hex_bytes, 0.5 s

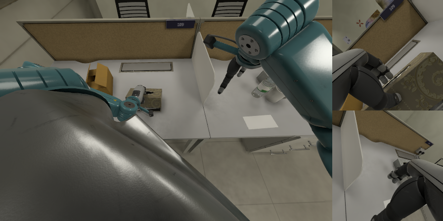R 217 275 281, 0 100 0, 69 0 73, 96, tips 15 -12 123, 21 106 124, 4 106 125. L -128 502 387, 1 91 42, -3 42 -91, 33, tips 15 -23 124, 21 -71 125, 4 -71 125. Camera 609, 0 86 51, 100 0 0

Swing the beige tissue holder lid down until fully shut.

80080080080080080000080080080080080080080080080080189D8338F67F5804AB4800800800800800800800800800
